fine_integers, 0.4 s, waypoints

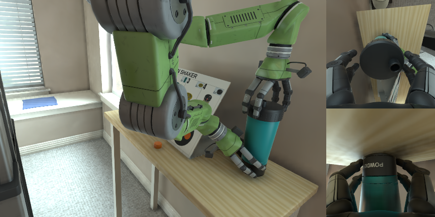R 551 -147 29, 61 -50 -62, 64 77 0, 69, tips 19 -45 147, 18 40 146, -18 39 146, -18 -43 147. L 553 -148 218, 0 0 -100, -99 12 0, 108, tips 18 62 146, 18 -62 147, -18 -62 147, -18 63 146. Base. Camera -41 -446 420, 55 76 -35, 82 -57 5
55140,-14690,2851,7685,21256,-3706,6908,1855,-4479,14673,1842,4028,14624,-1842,3941,14650,-1842,-4329,14665,55264,-14795,21778,-20843,23435,-19,10840,1832,6214,14650,1842,-6225,14672,-1842,-6238,14663,-1842,6267,14645,0,0,0

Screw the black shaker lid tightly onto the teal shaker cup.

55133,-14708,2856,7676,21236,-3712,5453,1845,-3180,14594,1842,1697,14243,-1842,1728,14201,-1842,-1592,14184,55259,-14800,21780,-20816,23455,-20,8500,1833,5330,14650,1842,-5059,14671,-1842,-5051,14661,-1842,5029,14643,-5,-3,-1
